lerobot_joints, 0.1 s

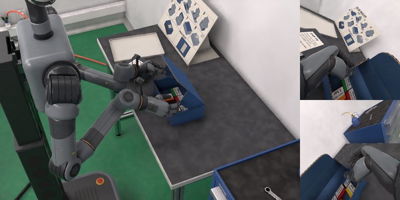R joints -16 19 -40 121 -51 -57 147, 494 -110 160, 78 48 -40, 45 -88 -16, 28, tips 17 24 123, 26 71 124, 6 66 124, -14 65 121. L joints -3 23 -44 108 -49 -62 169, 543 115 129, 86 -41 -31, -33 -90 27, 2, tips 18 -35 124, 24 -53 125, 6 -55 125, -14 -43 56. Torso joints 763. Base. Camera 51 -1138 1271, 22 67 -70, 94 -33 -2
{"right_j1.pos": -16.0, "right_j2.pos": 19.4, "right_j3.pos": -40.4, "right_j4.pos": 120.5, "right_j5.pos": -50.7, "right_j6.pos": -56.5, "right_j7.pos": 147.1, "right_grip.pos": 29, "right_thumb_x.pos": 16.9, "right_thumb_y.pos": 23.7, "right_thumb_z.pos": 123.4, "right_index_x.pos": 25.7, "right_index_y.pos": 70.7, "right_index_z.pos": 123.7, "right_middle_x.pos": 5.6, "right_middle_y.pos": 65.6, "right_middle_z.pos": 124.2, "right_ring_x.pos": -14.2, "right_ring_y.pos": 65.4, "right_ring_z.pos": 121.0, "left_j1.pos": -3.5, "left_j2.pos": 22.7, "left_j3.pos": -43.8, "left_j4.pos": 107.8, "left_j5.pos": -48.9, "left_j6.pos": -61.9, "left_j7.pos": 168.7, "left_grip.pos": 3, "left_thumb_x.pos": 17.7, "left_thumb_y.pos": -34.9, "left_thumb_z.pos": 123.8, "left_index_x.pos": 24.0, "left_index_y.pos": -52.9, "left_index_z.pos": 125.0, "left_middle_x.pos": 5.6, "left_middle_y.pos": -54.8, "left_middle_z.pos": 124.6, "left_ring_x.pos": -13.6, "left_ring_y.pos": -42.9, "left_ring_z.pos": 56.5, "t1.pos": 763.1, "forward.pos": 0.0, "left.pos": 0.0, "turn_left.pos": 0.0}

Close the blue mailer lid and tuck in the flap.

{"right_j1.pos": -16.5, "right_j2.pos": 21.4, "right_j3.pos": -42.1, "right_j4.pos": 122.1, "right_j5.pos": -56.3, "right_j6.pos": -57.8, "right_j7.pos": 144.1, "right_grip.pos": 37, "right_thumb_x.pos": 16.9, "right_thumb_y.pos": 18.7, "right_thumb_z.pos": 123.4, "right_index_x.pos": 25.7, "right_index_y.pos": 72.7, "right_index_z.pos": 124.7, "right_middle_x.pos": 5.6, "right_middle_y.pos": 72.6, "right_middle_z.pos": 124.2, "right_ring_x.pos": -15.2, "right_ring_y.pos": 72.4, "right_ring_z.pos": 121.0, "left_j1.pos": -3.5, "left_j2.pos": 22.9, "left_j3.pos": -43.8, "left_j4.pos": 107.8, "left_j5.pos": -48.2, "left_j6.pos": -61.3, "left_j7.pos": 168.6, "left_grip.pos": 0, "left_thumb_x.pos": 20.1, "left_thumb_y.pos": -44.9, "left_thumb_z.pos": 120.9, "left_index_x.pos": 24.0, "left_index_y.pos": -49.5, "left_index_z.pos": 123.8, "left_middle_x.pos": 5.6, "left_middle_y.pos": -46.9, "left_middle_z.pos": 120.7, "left_ring_x.pos": -13.5, "left_ring_y.pos": -43.0, "left_ring_z.pos": 56.5, "t1.pos": 763.0, "forward.pos": 0.0, "left.pos": 0.1, "turn_left.pos": 0.0}
